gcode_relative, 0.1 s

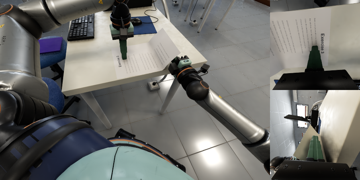R 538 115 783, 70 71 0, -1 1 -100, 0. L 434 279 753, 1 2 -100, -70 71 1, 0. Camera 102 35 1083, 49 27 -83, 49 -87 0

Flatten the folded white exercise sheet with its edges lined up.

T1 G91 G1 X-6.3 Y5.6 Z6.2 A0.0 B0.0 C0.0 S0.1
T2 G91 G1 X0.0 Y0.0 Z0.0 A0.0 B0.0 C0.0 S0.2
